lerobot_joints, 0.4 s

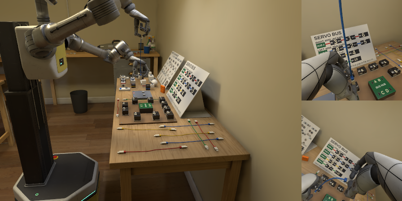R joints 102 52 -65 119 78 -95 89, 596 -53 1205, 0 0 -100, 100 -1 0, 0, tips 18 40 123, 20 62 124, 7 49 68, -11 47 61. L joints 53 41 -57 127 31 -79 95, 596 9 951, 3 -43 -90, -100 1 -4, 16, tips 16 -28 122, 18 -74 123, 7 -47 80, -11 -43 71. Torso joints 679. Base. Camera 483 -1322 1285, 12 93 -35, 99 -13 1
{"right_j1.pos": 102.3, "right_j2.pos": 52.3, "right_j3.pos": -64.8, "right_j4.pos": 119.4, "right_j5.pos": 78.3, "right_j6.pos": -95.1, "right_j7.pos": 88.8, "right_grip.pos": 0, "right_thumb_x.pos": 17.9, "right_thumb_y.pos": 40.2, "right_thumb_z.pos": 122.7, "right_index_x.pos": 20.2, "right_index_y.pos": 62.4, "right_index_z.pos": 123.8, "right_middle_x.pos": 7.1, "right_middle_y.pos": 48.7, "right_middle_z.pos": 67.7, "right_ring_x.pos": -10.7, "right_ring_y.pos": 46.9, "right_ring_z.pos": 60.7, "left_j1.pos": 52.6, "left_j2.pos": 41.0, "left_j3.pos": -57.1, "left_j4.pos": 127.3, "left_j5.pos": 30.9, "left_j6.pos": -79.1, "left_j7.pos": 94.6, "left_grip.pos": 16, "left_thumb_x.pos": 15.9, "left_thumb_y.pos": -27.7, "left_thumb_z.pos": 122.2, "left_index_x.pos": 17.5, "left_index_y.pos": -73.7, "left_index_z.pos": 123.3, "left_middle_x.pos": 6.8, "left_middle_y.pos": -46.9, "left_middle_z.pos": 80.5, "left_ring_x.pos": -10.6, "left_ring_y.pos": -43.4, "left_ring_z.pos": 71.1, "t1.pos": 678.8, "forward.pos": 0.0, "left.pos": 0.0, "turn_left.pos": 0.0}

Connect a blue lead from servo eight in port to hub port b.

{"right_j1.pos": 102.3, "right_j2.pos": 52.3, "right_j3.pos": -64.8, "right_j4.pos": 119.3, "right_j5.pos": 78.3, "right_j6.pos": -95.1, "right_j7.pos": 88.8, "right_grip.pos": 0, "right_thumb_x.pos": 21.0, "right_thumb_y.pos": 60.8, "right_thumb_z.pos": 112.5, "right_index_x.pos": 22.7, "right_index_y.pos": 43.0, "right_index_z.pos": 111.7, "right_middle_x.pos": 7.1, "right_middle_y.pos": 48.8, "right_middle_z.pos": 68.4, "right_ring_x.pos": -10.7, "right_ring_y.pos": 46.5, "right_ring_z.pos": 60.9, "left_j1.pos": 53.0, "left_j2.pos": 40.6, "left_j3.pos": -57.1, "left_j4.pos": 127.3, "left_j5.pos": 31.7, "left_j6.pos": -79.8, "left_j7.pos": 94.9, "left_grip.pos": 12, "left_thumb_x.pos": 16.4, "left_thumb_y.pos": -31.2, "left_thumb_z.pos": 122.2, "left_index_x.pos": 18.0, "left_index_y.pos": -71.2, "left_index_z.pos": 123.3, "left_middle_x.pos": 6.8, "left_middle_y.pos": -46.9, "left_middle_z.pos": 80.6, "left_ring_x.pos": -10.5, "left_ring_y.pos": -43.1, "left_ring_z.pos": 71.6, "t1.pos": 678.8, "forward.pos": -0.1, "left.pos": 0.2, "turn_left.pos": 0.0}
